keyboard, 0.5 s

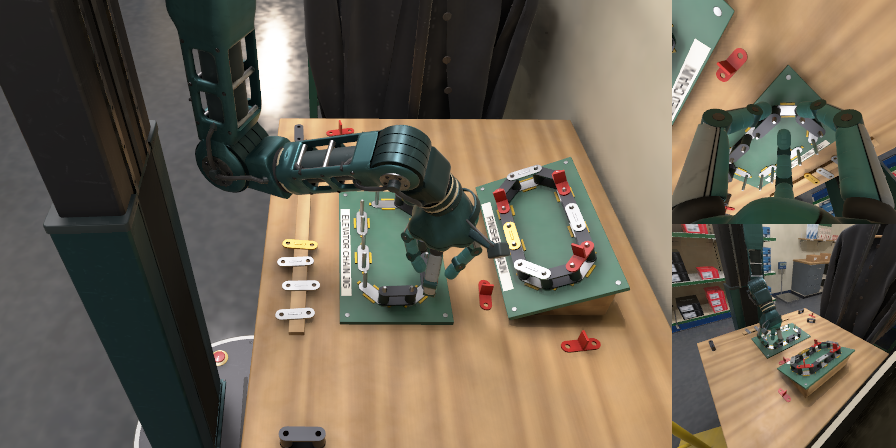R 152 684 582, 0 100 -2, -97 0 -23, 35, tips 0 -26 152, 23 13 152, -22 13 152. Base. Camera 752, 0 70 71, 100 -1 0

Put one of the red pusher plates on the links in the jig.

> d29 w5 k1 q16 l3
